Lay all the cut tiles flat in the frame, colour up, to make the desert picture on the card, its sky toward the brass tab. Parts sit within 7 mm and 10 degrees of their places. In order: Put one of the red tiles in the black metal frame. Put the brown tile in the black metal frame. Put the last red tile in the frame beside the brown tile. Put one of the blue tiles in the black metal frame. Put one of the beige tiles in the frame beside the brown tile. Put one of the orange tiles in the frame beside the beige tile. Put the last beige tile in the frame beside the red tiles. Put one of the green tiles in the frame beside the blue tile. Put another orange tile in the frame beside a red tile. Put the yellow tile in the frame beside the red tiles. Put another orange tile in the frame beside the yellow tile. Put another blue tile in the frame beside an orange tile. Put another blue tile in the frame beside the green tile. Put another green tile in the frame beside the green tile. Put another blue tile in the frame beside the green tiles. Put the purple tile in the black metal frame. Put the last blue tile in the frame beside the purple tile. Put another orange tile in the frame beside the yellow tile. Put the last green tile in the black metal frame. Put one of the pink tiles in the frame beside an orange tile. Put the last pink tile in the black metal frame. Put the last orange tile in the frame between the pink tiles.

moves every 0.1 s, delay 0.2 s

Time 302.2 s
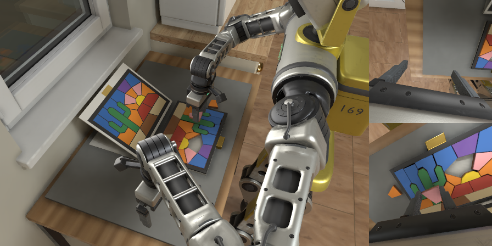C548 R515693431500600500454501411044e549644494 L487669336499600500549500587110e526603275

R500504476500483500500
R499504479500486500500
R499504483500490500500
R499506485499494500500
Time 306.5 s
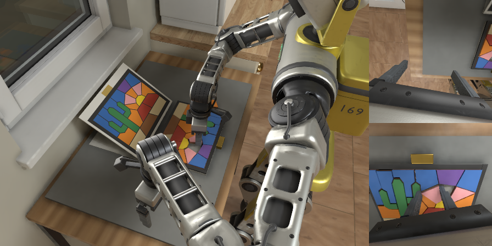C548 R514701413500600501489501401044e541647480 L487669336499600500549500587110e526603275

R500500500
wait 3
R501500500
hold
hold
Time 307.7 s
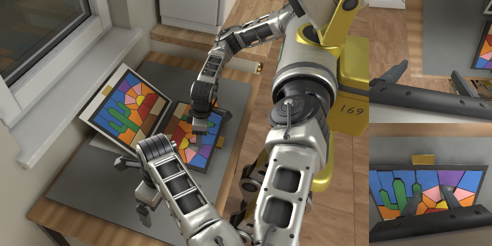C548 R515701413500600501490501400059e541647480 L487669336499600500549500587110e526603275

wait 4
R500493500499500500500
R501487502
R505484513499501500500
R510486525500501500500
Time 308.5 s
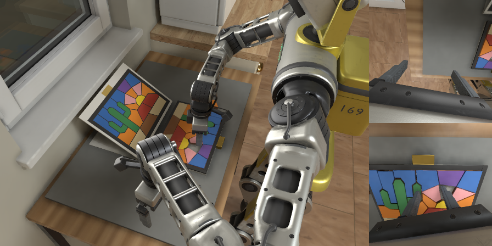C548 R515699413500600500490500400051e541646481 L487669336499600500549500587110e526603275

R513491535500502500500
R514496540500502500500
R515500543500502500500
R515501544500502500505
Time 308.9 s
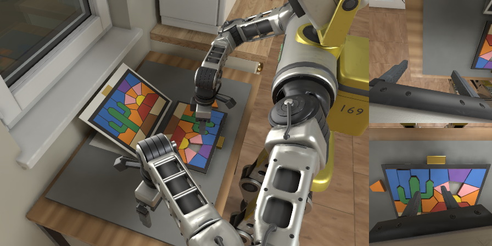C548 R518694423500600500488500401051e545644490 L487669336499600500549500587110e526603275

R514502543500503500500
R514504543
R514507541501502499497
R513509537501502499500
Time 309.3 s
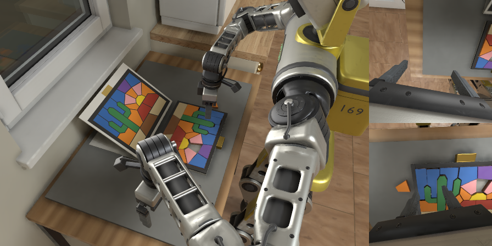C548 R524694442499600499485499401056e559639505 L487669336499600500549500587110e526603275

R509509527500502500500
R506509518
R503508510
R502507505
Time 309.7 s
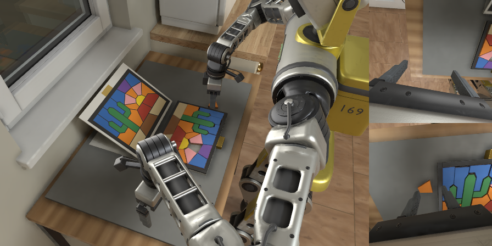C548 R529697456500600500482500402053e573634514 L487669336499600500549500587110e526603275

R501504502
hold
hold
hold
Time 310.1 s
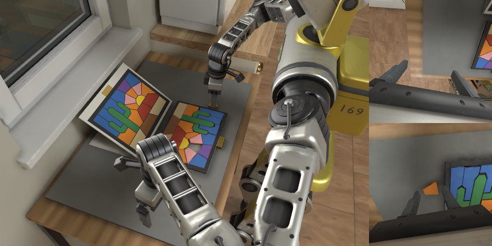C548 R530700460500600500482500402053e576633515 L487669336499600500549500587110e526603275

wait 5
R500502500
R500505500
R501506500
R501505500
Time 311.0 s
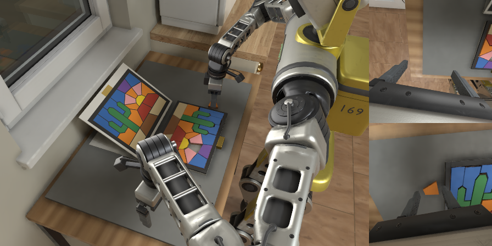C548 R530701460500600500482500402053e576633515 L487669336499600500549500587110e526603275

R500505500
R500505500
R500504500
R500503500
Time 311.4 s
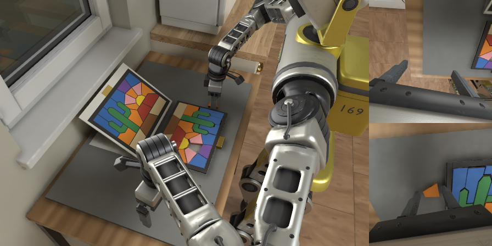C548 R530703460500600500482500402053e576634514 L487669336499600500549500587110e526603275

R500502500
R500502500
hold
hold
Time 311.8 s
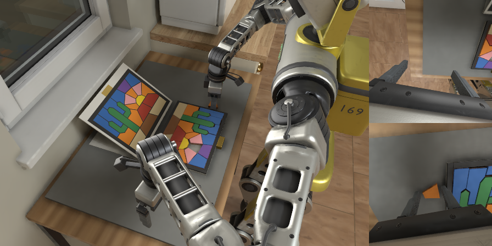C548 R530704460500600500482500402053e576635514 L487669336499600500549500587110e526603275

R500500501500500500496
hold
R500500500500500500496
Re497497501
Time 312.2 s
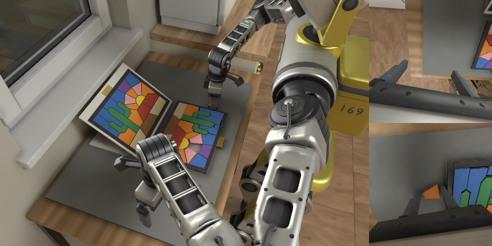C548 R530704460500600500482500402049e576635514 L487669336499600500549500587110e526603275

R500500500500500500496
hold
R500500500500500500496
hold
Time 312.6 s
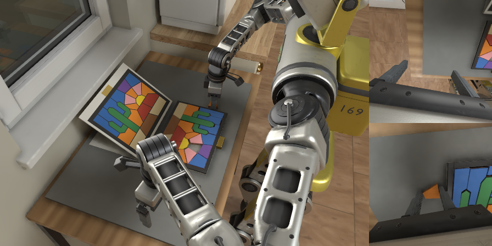C548 R530704460500600500482500402041e575634514 L487669336499600500549500587110e526604275

R500500500500500500496
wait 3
R500493500
R500487498
R498485492501498500500
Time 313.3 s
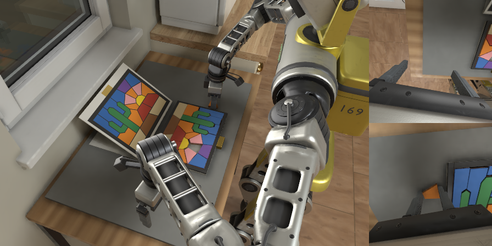C548 R530704460500600500482500402038e576634514 L487669336499600500549500587110e526603275

R495486485501495499500
R491489479500489499500
R490493475500484500500
R490495474500482500500
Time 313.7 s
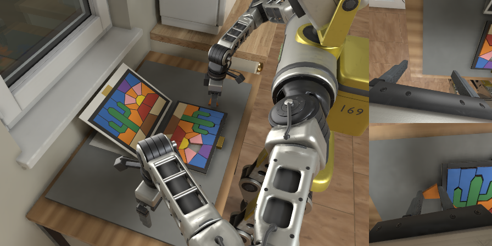C548 R529699457500600501485501401038e572634514 L488669336499600500549500587110e526603275

R491497474500482500500
R491497475499482500500
R490497476499481500500
R491497477500481500500
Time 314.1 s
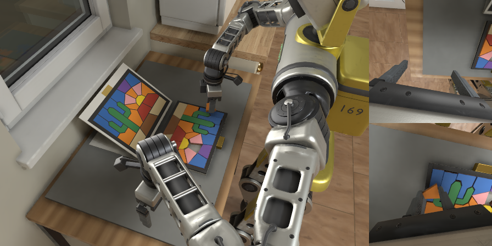C548 R525696446501600501510501401038e561636508 L487669336499600500549500587110e526603275

R492498477500481500500
R491498477500481500500
R490498477500481500500
R491499476500482500500
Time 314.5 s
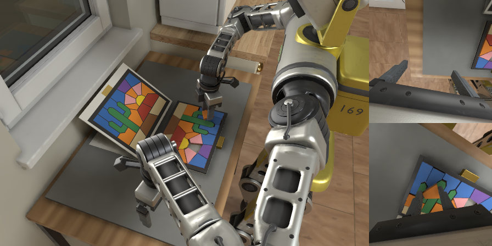C548 R522695436501600500538500407038e552638501 L487669336499600500549500587110e526603275

R492500476499482500500
R491501476499481501500
R491501476500481501500
R491501475500481500500
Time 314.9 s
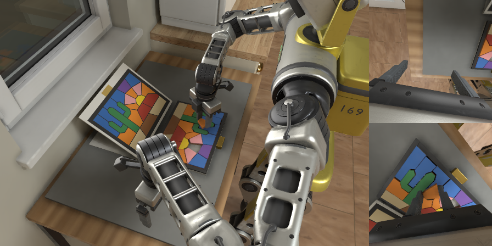C548 R518695425501600500562500422038e543638493 L487669336499600500549500587110e526603275

R491501474500482500500
R491502476499484500500
R492502479499488500500
R493503483500493500500
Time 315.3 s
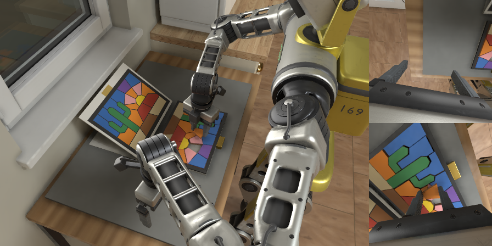C548 R514695415500600501581500442038e536638483 L487669336499600500549500587110e526603275

R495505485500496500500
R497506489
R499506494
R499503498
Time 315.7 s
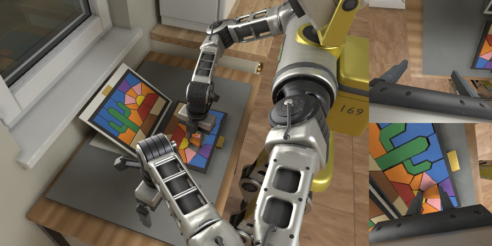C548 R511697407500600500588500453038e532638476 L487669336499600500549500587110e526603275

R500501499
hold
hold
hold
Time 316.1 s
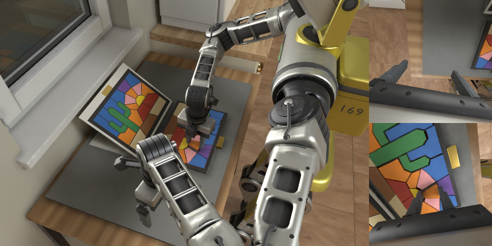C548 R511699405500600500588500453038e531638474 L487669336499600500549500587110e526603275

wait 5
R499500500
R499501500
R499501500
R500502501
hold
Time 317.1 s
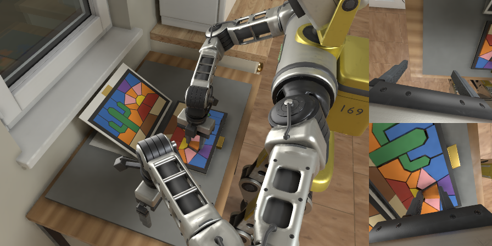C548 R510699405500600500588500453038e531639474 L487669336499600500549500587110e526603275

R500501500
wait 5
R499500500
R499501500
hold
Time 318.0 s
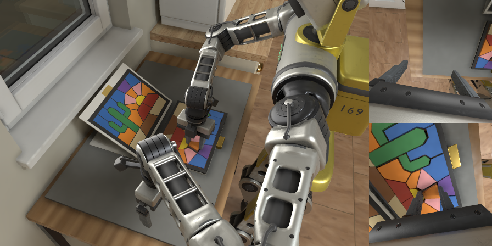C548 R510699405500600500588500453038e532639474 L487669336499600500549500587110e526603275

R500502500
R500502500
R500502500
R500502500
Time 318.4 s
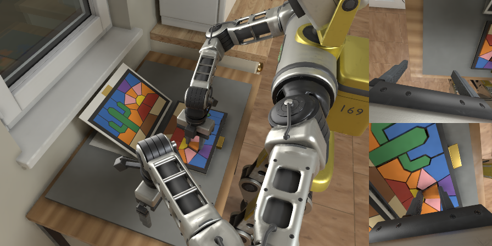C548 R510700405500600500588500453038e532639474 L487669336499600500549500587110e526603275

hold
hold
R501500500
hold
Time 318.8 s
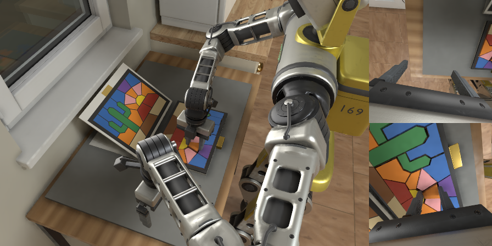C548 R510701405500600500588500453038e532639474 L487669336499600500549500587110e526603275

hold
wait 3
R500500500500500500514
R500500500500500500507
hold
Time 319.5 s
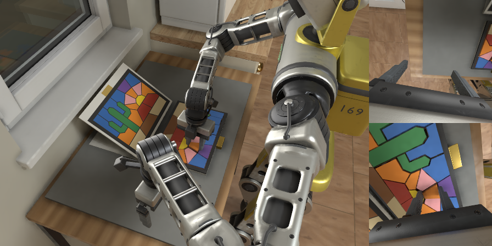C548 R510701405500600500588500453038e532639474 L487669336499600500549500587110e526603275

hold
hold
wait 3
R499494500
R500486501500500501500
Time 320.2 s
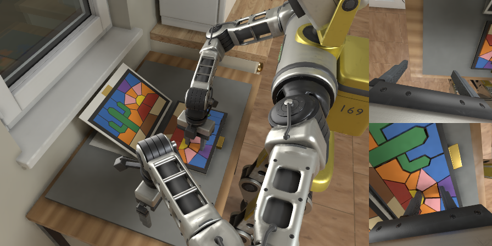C548 R510701405500600500588500453045e532639474 L487669336499600500549500587110e526603275

R502477506
R505472513500499500500
R506475518500494500500
R507482520500488500507
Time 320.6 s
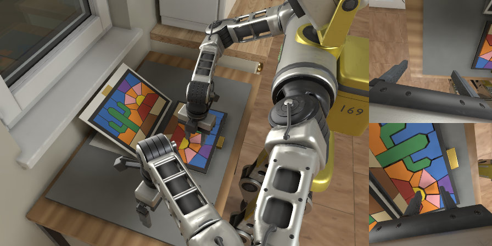C548 R511693407499600500588501453045e531637475 L487669336499600500549500587110e526603275

R507485522501484499500
R508486524501483499512
R507487525500482500500
R507488524500481500507
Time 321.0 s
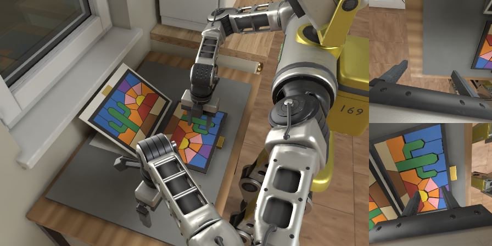C548 R514685416500600500596501470059e533631484 L487669336499600500549500587110e526603275

R507489522500481500500
R507490522500482500507
R507491522500482499500
R507491523500482499508
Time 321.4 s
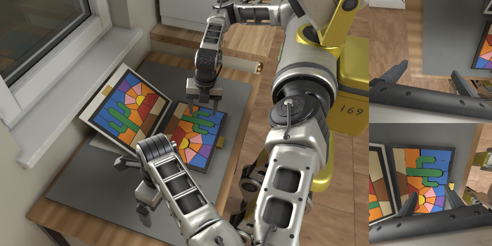C548 R517680426499600500600501498073e537625494 L487669336499600500549500587110e526603275

R507492523500482500500
R506492523501482500507
R506492523501482500500
R507492523500481500507
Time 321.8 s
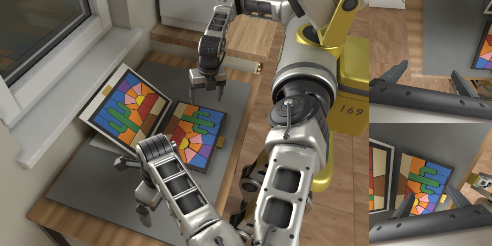C548 R520676436499600499597501525088e544620503 L487669336499600500549500587110e526603275

R507492523500481500500
R508492523500482499507
R508492524500482499500
R508492525501482500507
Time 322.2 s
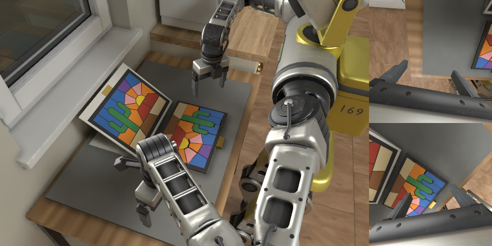C548 R523673446499600500586501551102e552616511 L488669336499600500549500587110e526603275

R509493526501482500500
R509492527500482500500
R508493526500484500500
R507494524500487500500
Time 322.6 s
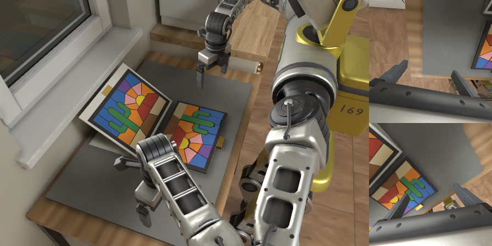C548 R526669457499600500570500572109e563612517 L487669336499600500549500587110e526603275

R506496520501491500500
R505496515
R504497510500499500500
R503498507
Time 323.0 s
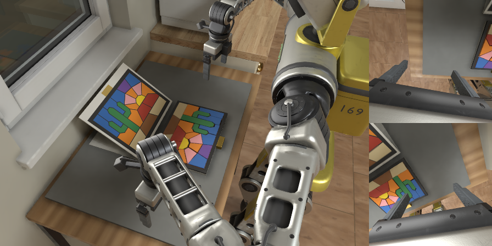C548 R529667466499600500556500583109e575609521 L488669336499600500549500587110e526603275

hold
R500500501
hold
hold
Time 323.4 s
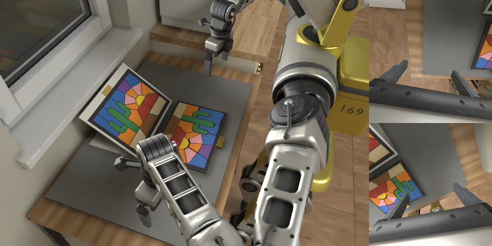C548 R530666469499600500556501583109e579608522 L488669336499600500549500587110e526603275

hold
hold
hold
hold
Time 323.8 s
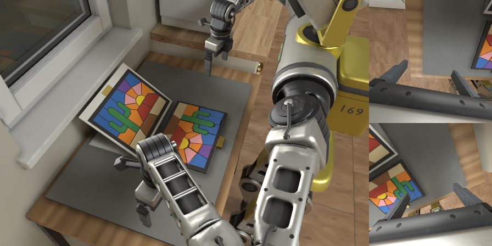C548 R530666469499600500556501583109e579608522 L487669336499600500549500587110e526603275

hold
hold
hold
hold
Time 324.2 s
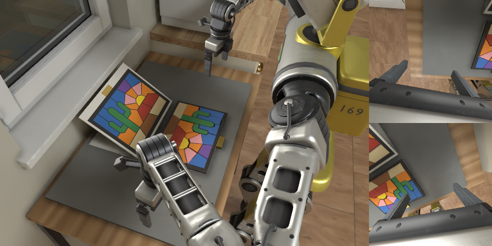C548 R530666469499600500556501583109e579608522 L487669336499600500549500587110e526603275

done
